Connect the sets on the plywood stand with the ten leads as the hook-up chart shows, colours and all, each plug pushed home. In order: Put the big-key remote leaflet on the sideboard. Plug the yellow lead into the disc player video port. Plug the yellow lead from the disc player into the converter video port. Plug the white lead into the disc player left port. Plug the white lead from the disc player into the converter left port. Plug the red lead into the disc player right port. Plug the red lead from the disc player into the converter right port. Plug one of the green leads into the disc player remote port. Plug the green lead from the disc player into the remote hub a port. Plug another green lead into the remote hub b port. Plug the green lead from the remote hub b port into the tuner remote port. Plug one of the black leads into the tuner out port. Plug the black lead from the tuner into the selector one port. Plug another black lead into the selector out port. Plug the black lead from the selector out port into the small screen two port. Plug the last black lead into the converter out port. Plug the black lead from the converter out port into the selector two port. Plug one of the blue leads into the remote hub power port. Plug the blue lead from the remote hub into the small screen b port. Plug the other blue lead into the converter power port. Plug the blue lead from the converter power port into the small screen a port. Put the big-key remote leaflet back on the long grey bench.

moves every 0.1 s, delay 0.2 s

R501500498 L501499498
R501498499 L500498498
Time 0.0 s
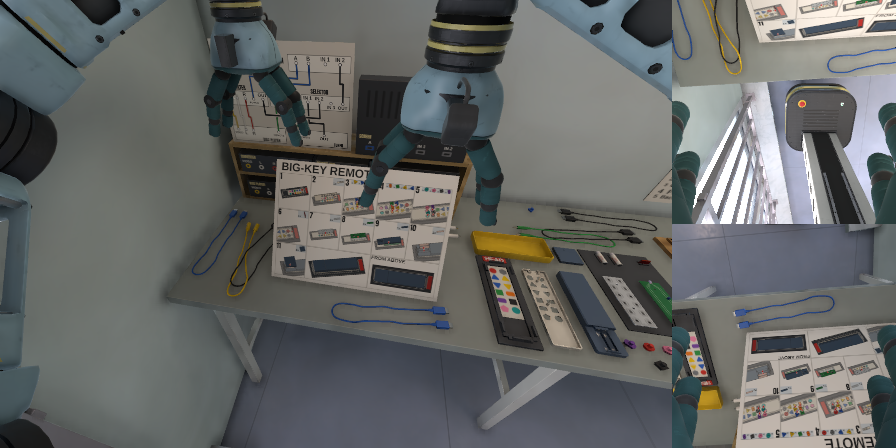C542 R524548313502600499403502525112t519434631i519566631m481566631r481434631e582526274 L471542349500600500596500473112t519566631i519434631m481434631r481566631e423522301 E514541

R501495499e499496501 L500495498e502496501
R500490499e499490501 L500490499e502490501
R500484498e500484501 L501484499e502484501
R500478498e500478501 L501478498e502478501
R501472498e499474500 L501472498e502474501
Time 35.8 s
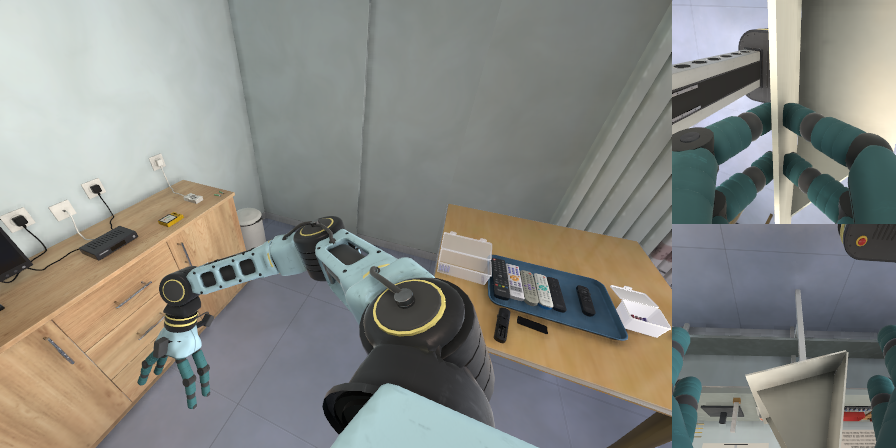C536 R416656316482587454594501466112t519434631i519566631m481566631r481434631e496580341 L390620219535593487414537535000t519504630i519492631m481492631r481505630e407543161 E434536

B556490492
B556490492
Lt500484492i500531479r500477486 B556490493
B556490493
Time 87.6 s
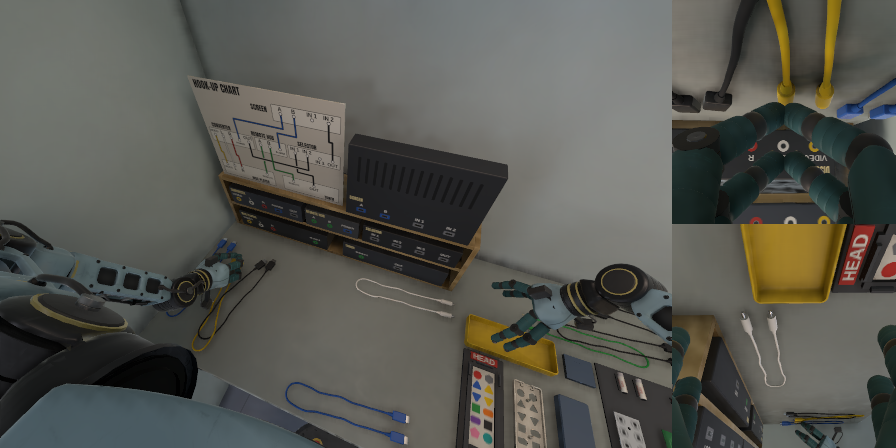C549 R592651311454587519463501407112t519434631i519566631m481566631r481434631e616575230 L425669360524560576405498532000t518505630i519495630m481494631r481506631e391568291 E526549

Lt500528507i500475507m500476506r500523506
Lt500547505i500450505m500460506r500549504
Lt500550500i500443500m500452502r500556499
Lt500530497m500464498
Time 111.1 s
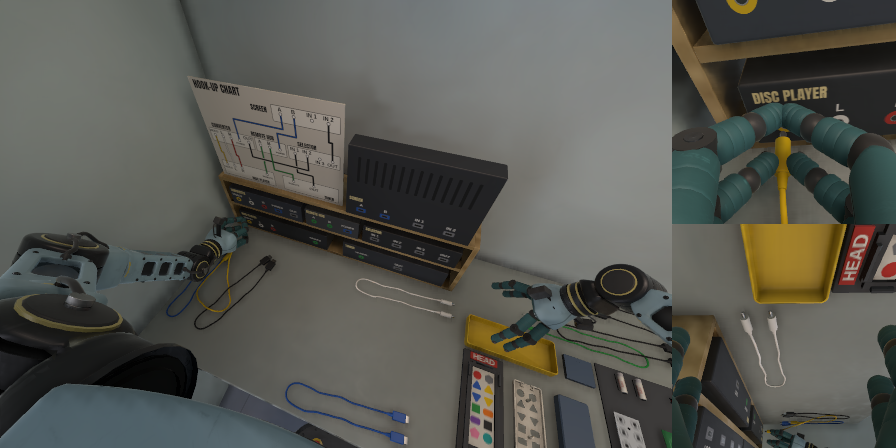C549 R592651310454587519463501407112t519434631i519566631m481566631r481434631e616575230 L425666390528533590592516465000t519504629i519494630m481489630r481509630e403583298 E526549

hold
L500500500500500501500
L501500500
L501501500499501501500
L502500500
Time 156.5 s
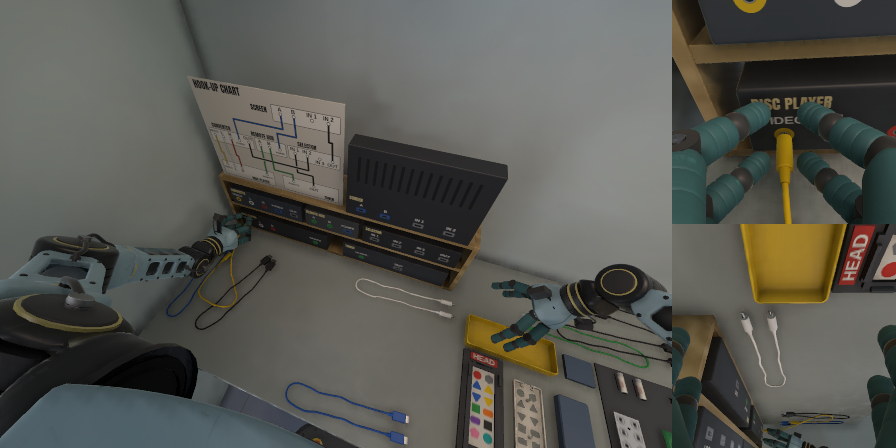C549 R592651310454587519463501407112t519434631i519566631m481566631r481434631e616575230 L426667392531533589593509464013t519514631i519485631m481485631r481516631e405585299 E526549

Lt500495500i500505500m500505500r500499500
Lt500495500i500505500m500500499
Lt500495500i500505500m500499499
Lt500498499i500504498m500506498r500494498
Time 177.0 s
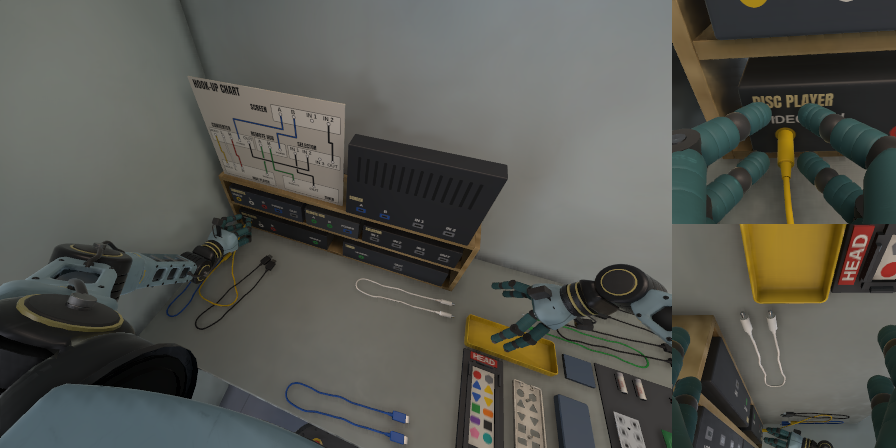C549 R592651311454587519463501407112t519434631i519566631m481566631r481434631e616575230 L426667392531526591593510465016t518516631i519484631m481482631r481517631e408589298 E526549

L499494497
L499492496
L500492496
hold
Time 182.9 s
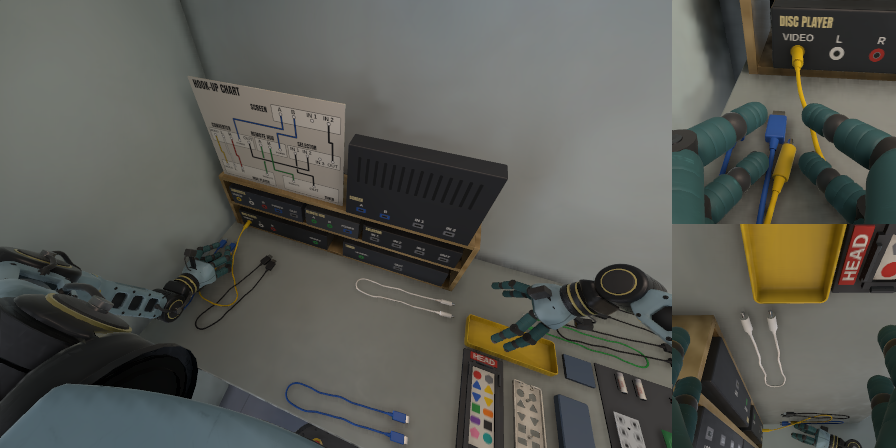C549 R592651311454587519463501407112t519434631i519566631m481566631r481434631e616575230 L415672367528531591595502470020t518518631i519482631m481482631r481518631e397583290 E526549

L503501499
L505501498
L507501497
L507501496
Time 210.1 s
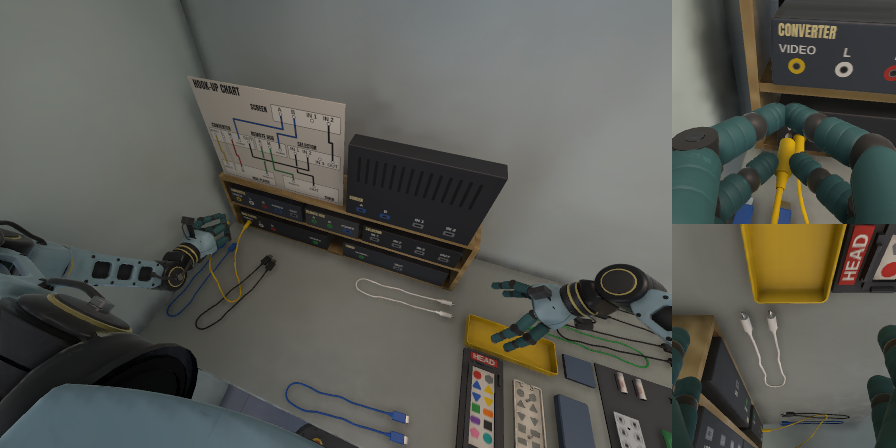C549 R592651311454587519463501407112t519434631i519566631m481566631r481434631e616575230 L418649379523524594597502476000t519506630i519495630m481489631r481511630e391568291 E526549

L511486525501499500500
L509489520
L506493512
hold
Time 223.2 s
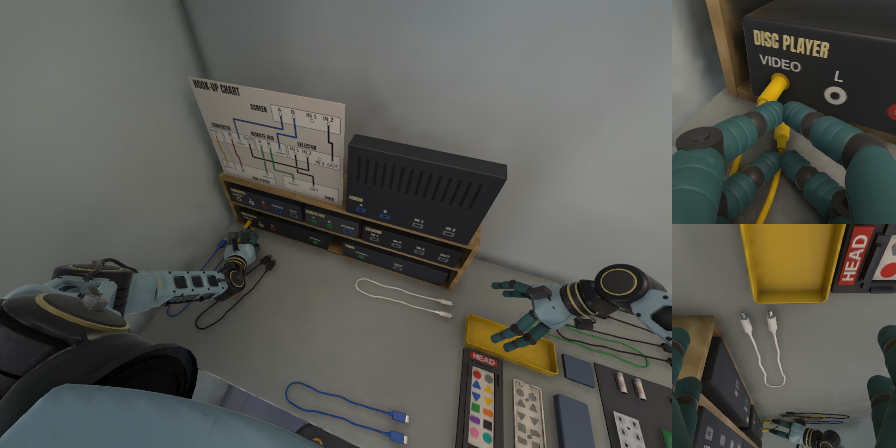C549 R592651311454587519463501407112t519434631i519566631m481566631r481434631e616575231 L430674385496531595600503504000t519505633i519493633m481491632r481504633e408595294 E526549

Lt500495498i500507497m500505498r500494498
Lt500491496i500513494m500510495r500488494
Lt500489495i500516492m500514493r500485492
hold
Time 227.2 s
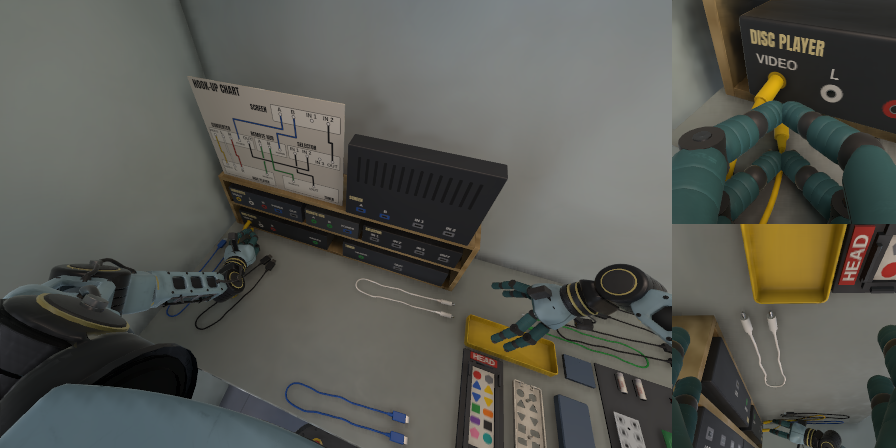C549 R592651311454587519463501407112t519434631i519566631m481566631r481434631e616575230 L431674384497531595600503502000t519504633i519494633m481492632r481504633e408594293 E526549

L504500489500504500500
L504499489500504500500
L504499489
L504499489501503499500
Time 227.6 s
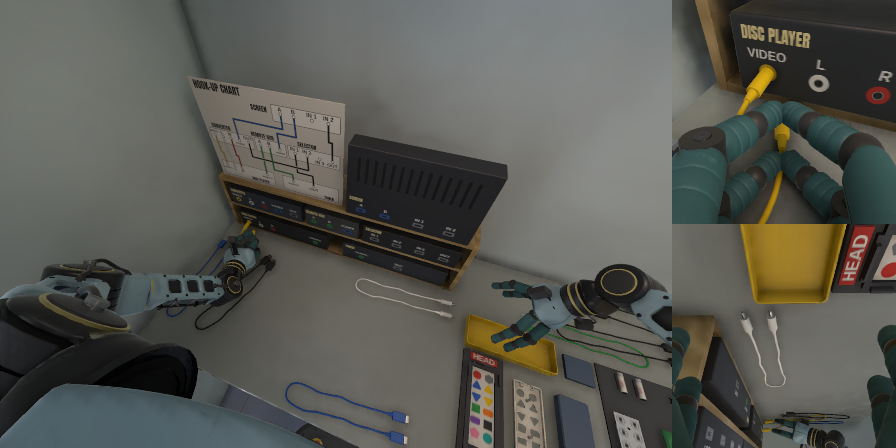C549 R592651311454587519463501407112t519434631i519566631m481566631r481434631e616575230 L432674381501531595600503498000t519504633i519494633m481492632r481504633e406593293 E526549

L505500490501504499500
L505500490500504500500
L504500490500504500500
L503500490500503500500
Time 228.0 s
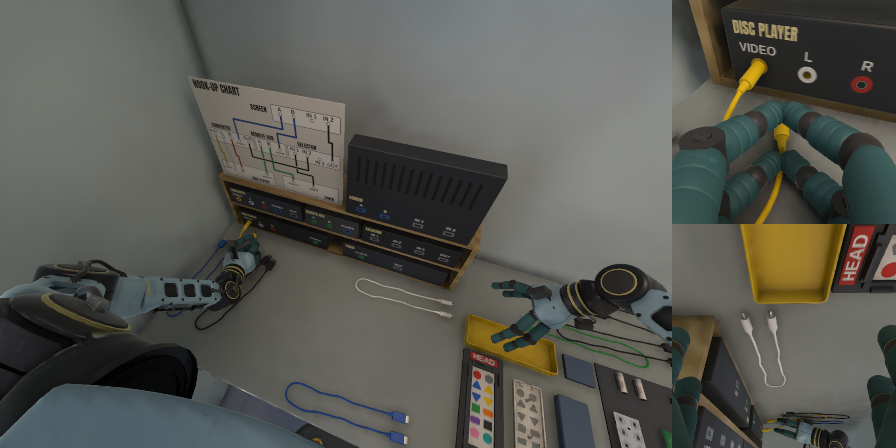C549 R592651311454587519463501407112t519434631i519566631m481566631r481434631e616575230 L434674378505531595600503494000t519504633i519494633m481492632r481504633e405592292 E526549

L503500492500503500500
L502499494
hold
hold
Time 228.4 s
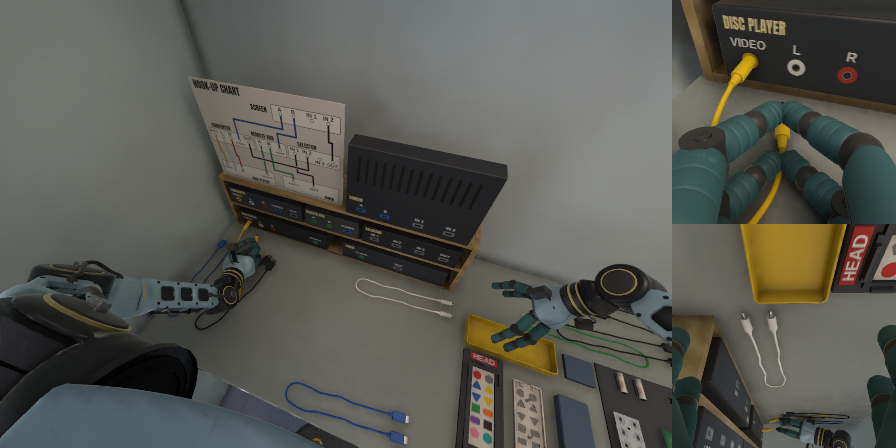C549 R592651311454587519463501407112t519434631i519566631m481566631r481434631e616575230 L435674375508531595599503490000t519504633i519494633m481492632r481504633e404591291 E526549

hold
hold
hold
hold
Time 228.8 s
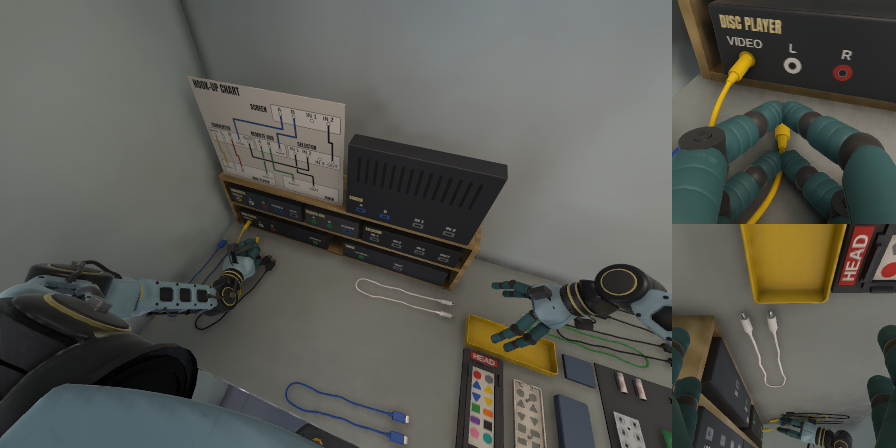C549 R592651311454587519463501407112t519434631i519566631m481566631r481434631e616575230 L435674374509531595599503489000t519504633i519494633m481492632r481504633e403591291 E526549

hold
hold
hold
hold
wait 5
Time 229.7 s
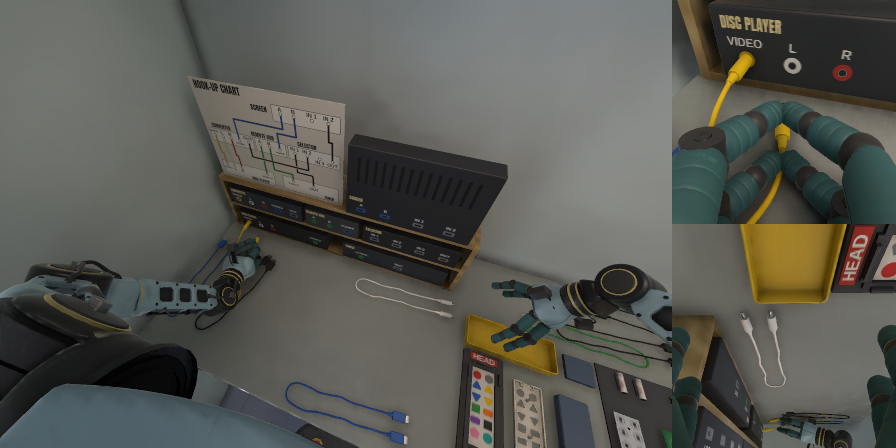C549 R592651311454587519463501407112t519434631i519566631m481566631r481434631e616575230 L435674374509531595599503489000t519504633i519494633m481492632r481504633e403591291 E526549

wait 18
Lt500490495i500515493m500513494r500486493
Lt500496497i500508495m500507496r500493496
Lt500505498i500498497m500499498r500504498
Lt500509499i500493498m500494499r500509499
Li500493499m500494499r500510499
Lm500494500r500507500
Lt500502500m500497500r500504500
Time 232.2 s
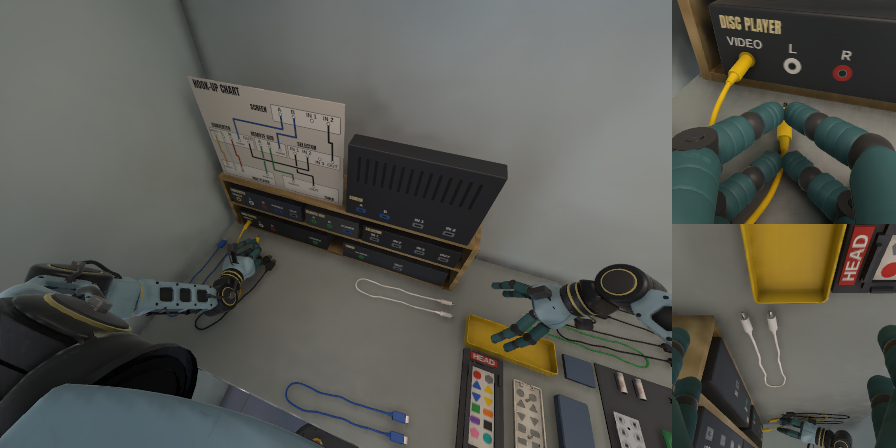C549 R592651311454587519463501407112t519434631i519566631m481566631r481434631e616575230 L435674374509531595599503489001t519509631i519492631m481491631r481507631e403591291 E526549

Lm500499500r500503500
Lt500507500i500493500m500494500r500508500
L500497500r500509499
L499495501i500495500r500508499
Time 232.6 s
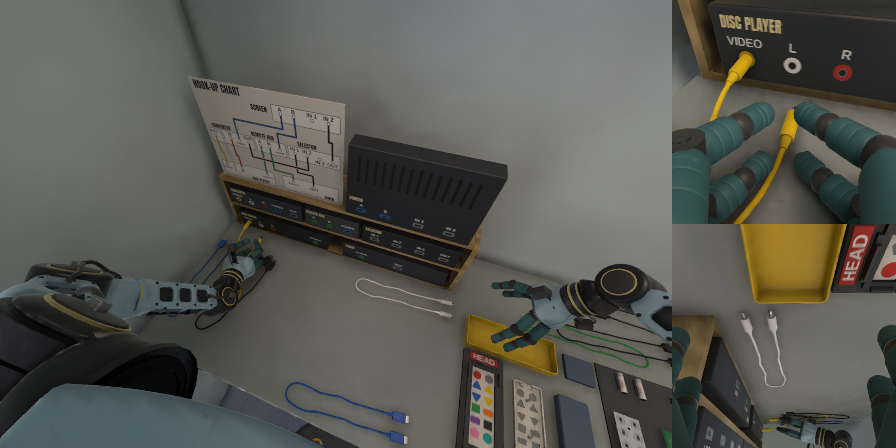C549 R592651311454587519463501407112t519434631i519566631m481566631r481434631e616575230 L435674374509531595599503489011t519514631i519486631m481485631r481514631e403591291 E526549

L499494502m500498500r500506499
L500494502r500500501
Lr500497501
L500497500
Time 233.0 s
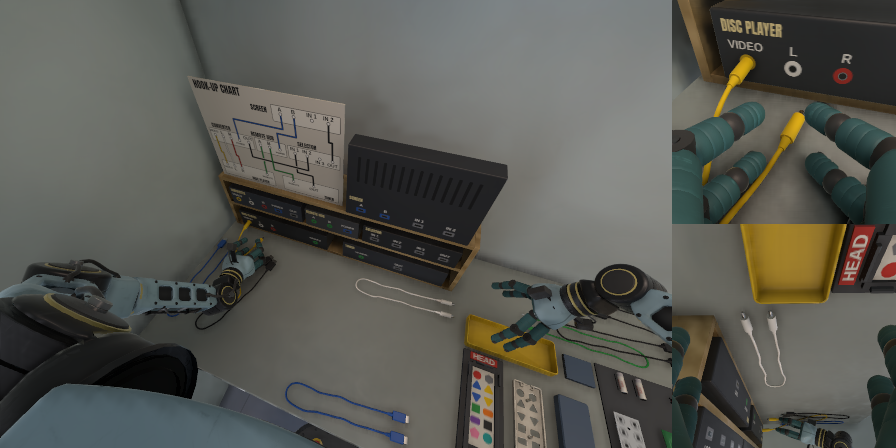C549 R592651311454587519463501407112t519434631i519566631m481566631r481434631e616575230 L435673375509531595599503489024t519520631i519480631m481480631r481523630e403590291 E526549

hold
hold
hold
L500499501500502500500
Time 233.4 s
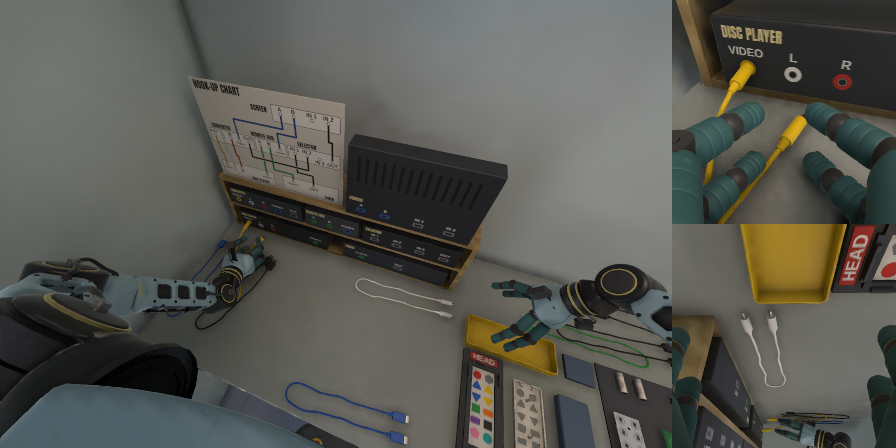C549 R592651311454587519463501407112t519434631i519566631m481566631r481434631e616575230 L435672375509531595599503489024t519520631i519480631m481480631r481521631e402590291 E526549

L500499502500505500500
L499499504501509500500
L499500505501513500500t500499500
L499500505500515500500
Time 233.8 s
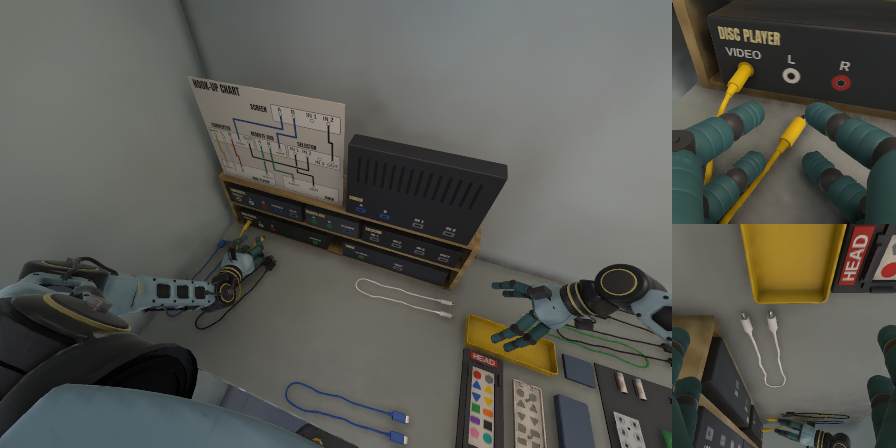C549 R592651311454587519463501407112t519434631i519566631m481566631r481434631e616575230 L435672376512531594599503486024t519520631i519480631m481480631r481520631e402590292 E526549

L500500506500516500500
L500499507500516500500
L500499507500516500500m500501500r500499500
L499499506499516500500
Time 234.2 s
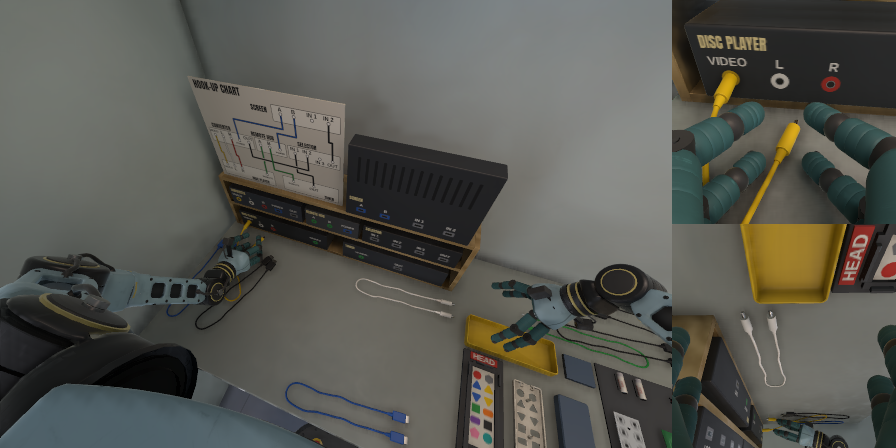C549 R592651311454587519463501407112t519434631i519566631m481566631r481434631e616575230 L435673378529530591595503469023t519519631i519480631m481480631r481520631e403589293 E526549

L499500505499517500500
L499500506499517500500
L500499506500516500500
L500498505500514500500
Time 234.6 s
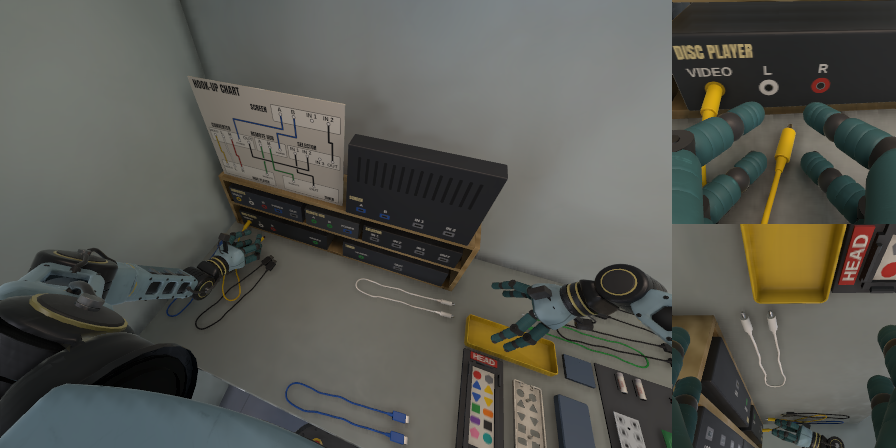C549 R592651311454587519463501407112t519434631i519566631m481566631r481434631e616575230 L435673380545530584588502452023t519519631i519480631m481481631r481519631e405589296 E526549

L502498503500511500500
hold
hold
Lm500499500
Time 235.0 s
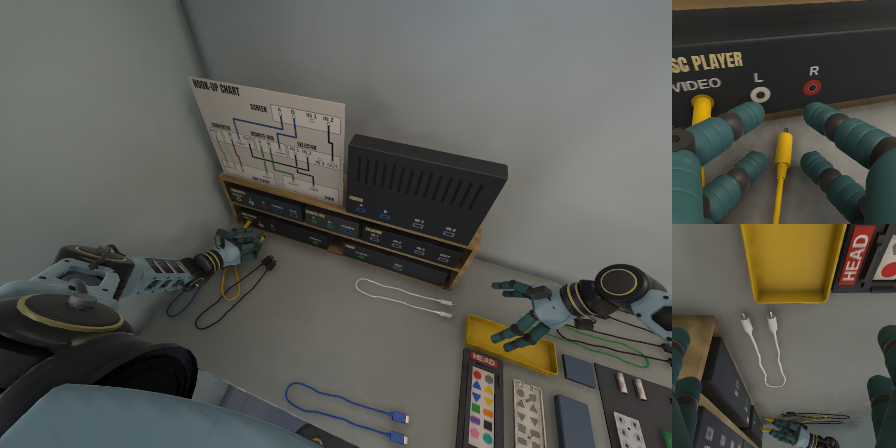C549 R592651311454587519463501407112t519434631i519566631m481566631r481434631e616575230 L435672381555530577581502441023t519519631i519480631m481481631r481519631e408590298 E526549

L500499499500501500500
hold
hold
hold
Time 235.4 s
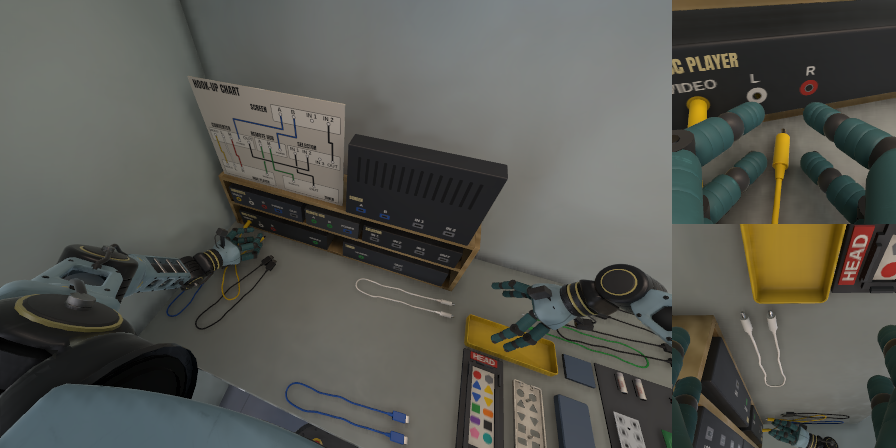C549 R592651311454587519463501407112t519434631i519566631m481566631r481434631e616575230 L436672381557530576580502440023t519519631i519480631m481481631r481519631e409591298 E526549

Lt500499500i500501500m500501500
L501499500
L501500501500499500500t500498499i500502499m500502499r500498499
L502501502500498500500t500499500i500501500m500501500r500499500
L502501503t500499500i500502500m500501500r500498500
L503501503500498500500t500496499i500506498m500506498r500494498
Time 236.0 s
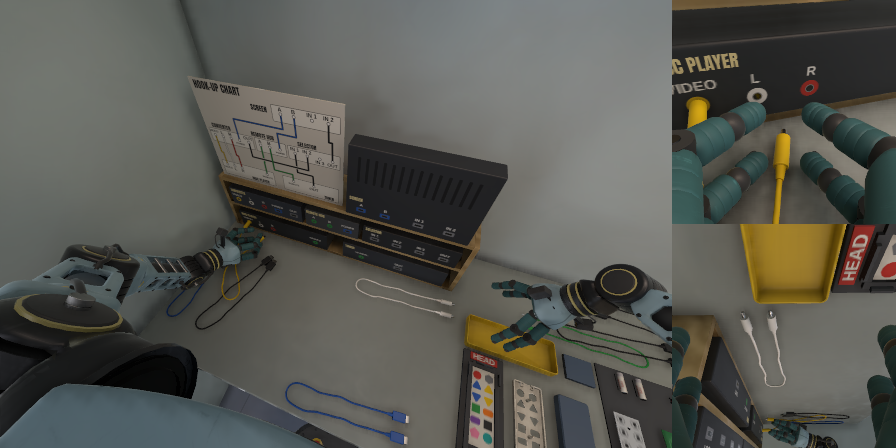C549 R592651311454587519463501407112t519434631i519566631m481566631r481434631e616575230 L436673382556531577580502440020t519518631i519481631m481482631r481518631e410591298 E526549

L503501503500498501500t500499500i500501500m500500501r500499500
L503502502500498501500m500500501
L502502501m500498501
hold
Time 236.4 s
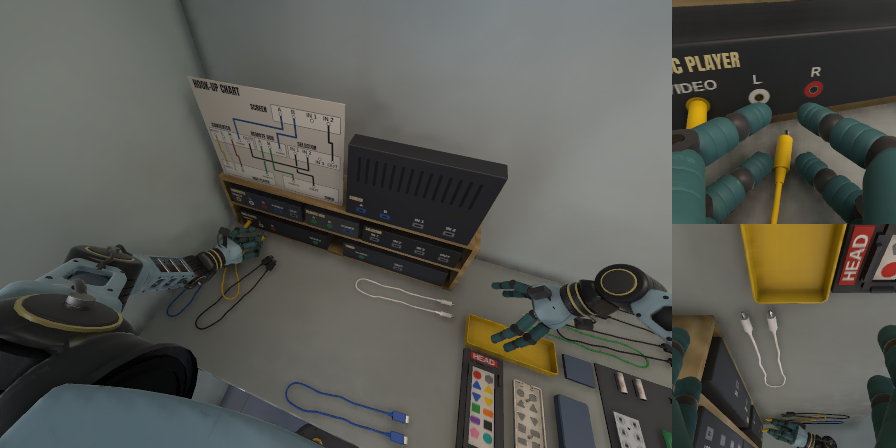C549 R592651311454587519463501407112t519434631i519566631m481566631r481434631e616575230 L436673383555531578581502442015t519516631i519484630m481484631r481516630e410592299 E526549

L500500500m500499500
hold
hold
hold
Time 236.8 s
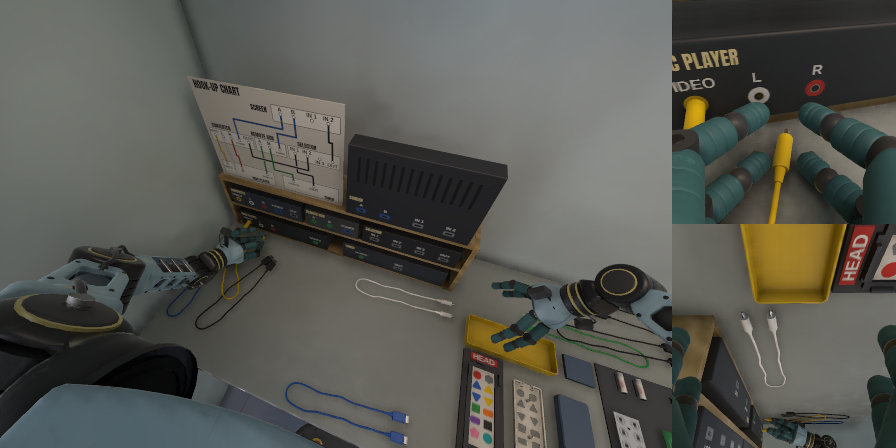C549 R592651311454587519463501407112t519434631i519566631m481566631r481434631e616575230 L437674383554531578582503443017t519517631i519483631m481483631r481517631e411592299 E526549

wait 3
L501500499
hold
Lm500501500
L500500499
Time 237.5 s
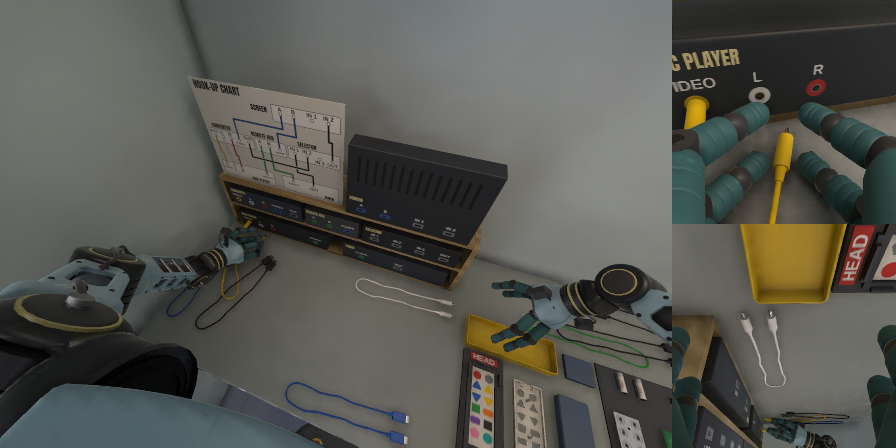C549 R592651311454587519463501407112t519434631i519566631m481566631r481434631e616575230 L437674383554531578582503443017t519517631i519483631m481482631r481517631e411592299 E526549

hold
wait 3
L501501499
L501503499
L500504499
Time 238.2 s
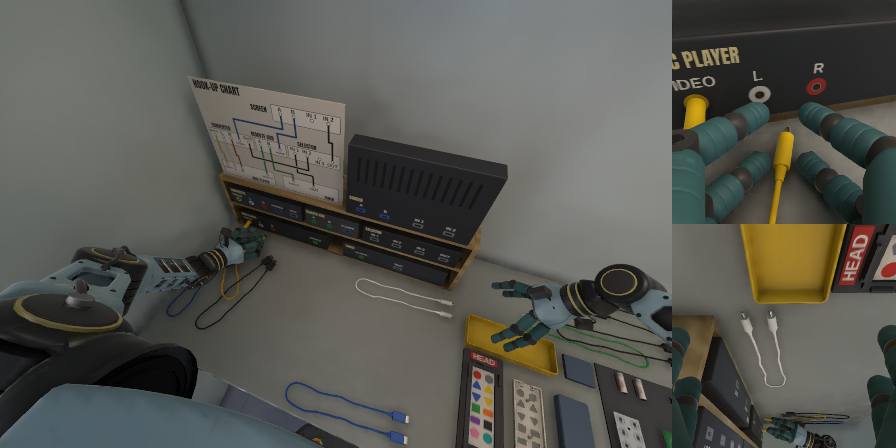C549 R592651311454587519463501407112t519434631i519566631m481566631r481434631e616575230 L436674383554531578582503442017t519517631i519483631m481483631r481517631e412593299 E526549

L500504499
L500505499m500499499
hold
hold
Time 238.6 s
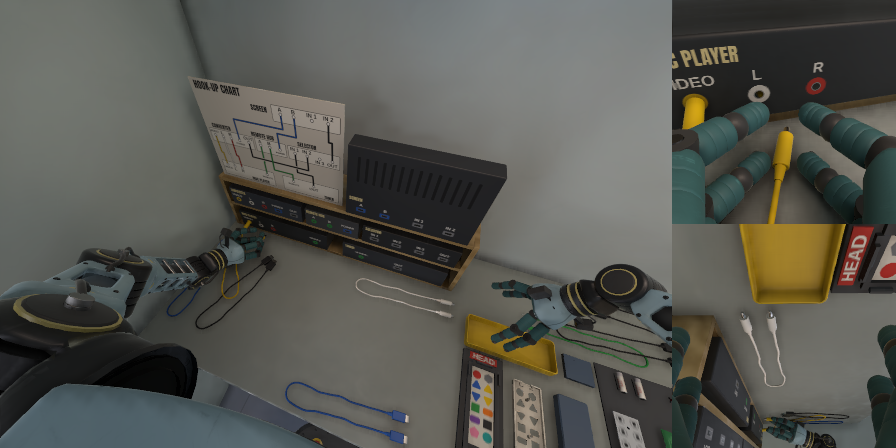C549 R592651311454587519463501407112t519434631i519566631m481566631r481434631e615576231 L436675384554531578582503442017t519517631i519483631m481483631r481517631e413594300 E526549

hold
hold
L499501499500500500500m500500501
L499502499r500502501
hold
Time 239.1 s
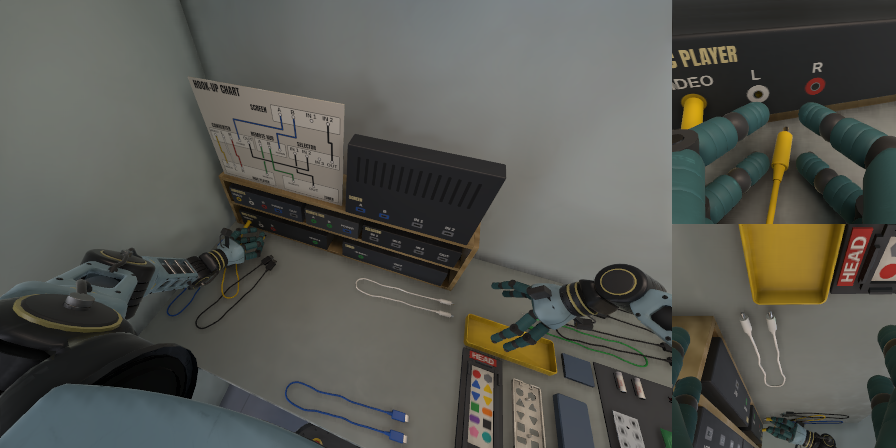C549 R592651311454587519463501407112t519434631i519566631m481566631r481434631e615576231 L436675384554530578582503442017t519517631i519483631m481482630r481516630e413594300 E526549

L500501500499501500500m500500501
L501501501499502500500r500501501
L501500502499503500500
L501500502500503500500
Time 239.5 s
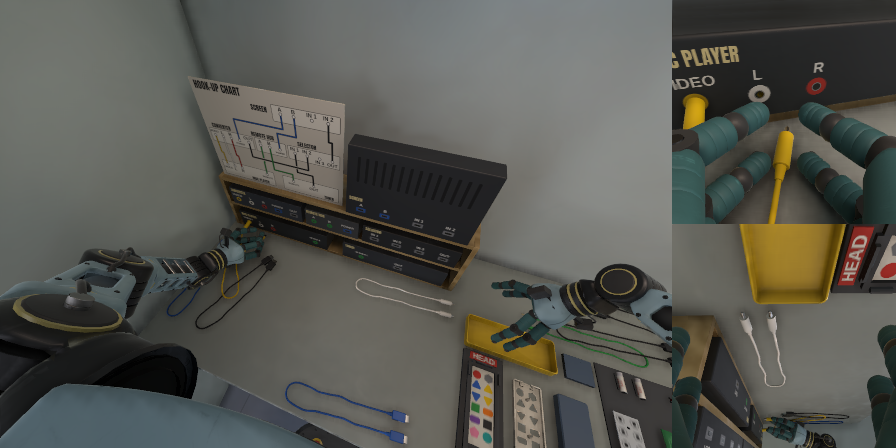C549 R592651311454587519463501407112t519434631i519566631m481566631r481434631e616576231 L436675384555531578581503442017t519517631i519483631m481484631r481517631e413594299 E526549

L502500502500503500500
L502500502m500498501
hold
L501500500500501500500
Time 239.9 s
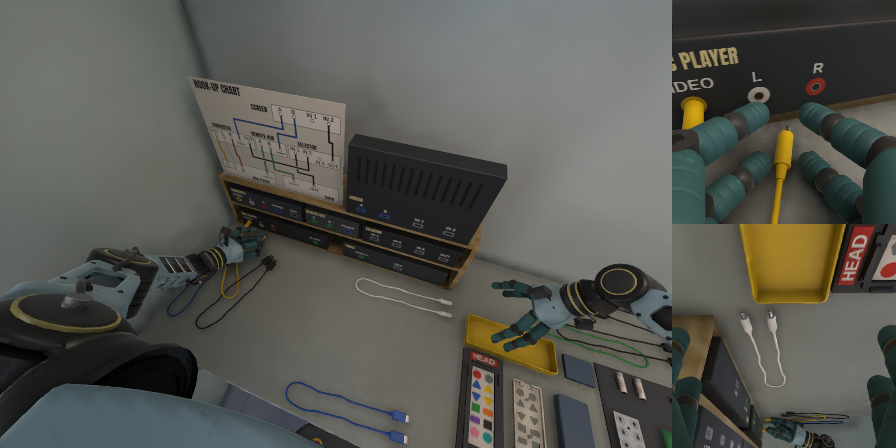C549 R592651311454587519463501407112t519434631i519566631m481566631r481434631e616575231 L437675385557531576580502440017t519517631i519483631m481484631r481517631e415595300 E526549

hold
Lm500498500
hold
Lm500497500
hold
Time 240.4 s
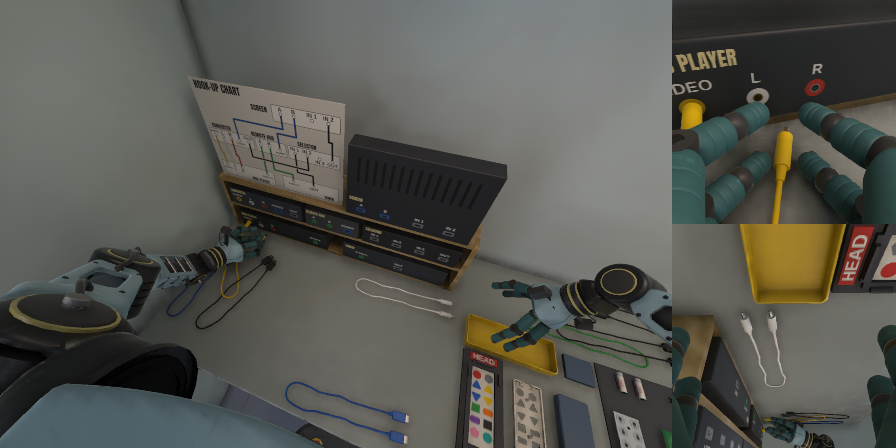C549 R592651311454587519463501407112t519434631i519566631m481566631r481434631e616575231 L437675385558531576579502439017t519517631i519483631m481483631r481517631e415595300 E526549

L500499500t500495500i500505500m500503500r500495500
Lm500504500r500494500
Lt500495500
Lt500495500i500505500m500505500r500493499
Lt500495500i500505500m500505500r500493499
Lt500495500i500505500m500501500r500498499
